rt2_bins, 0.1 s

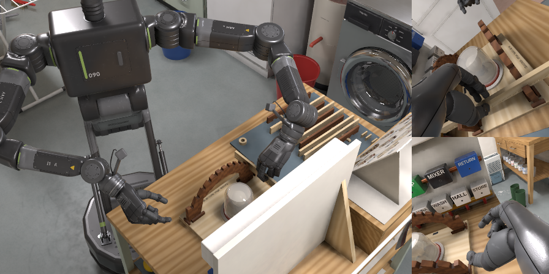R 556 77 1008, 4 82 -57, 100 -5 0, 30, tips 15 16 124, 15 78 126, 7 44 74, -10 40 66, -21 39 60. L 485 409 964, 5 -6 -100, -46 88 -8, 7, tips 16 -35 124, 24 -56 126, 6 -57 123, -10 -43 56, -22 -42 51. Base. Camera 1331 5 2107, -67 17 -72, 27 96 -2

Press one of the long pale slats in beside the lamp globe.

0 128 128 128 128 128 128 174 128 128 128 128 128 128 128 128 128 128 128 128 128 128 128 123 131 137 128 128 133 227 128 128 128 128 128 128 128 127 128 128 128 128 128 128 128 128 128 128
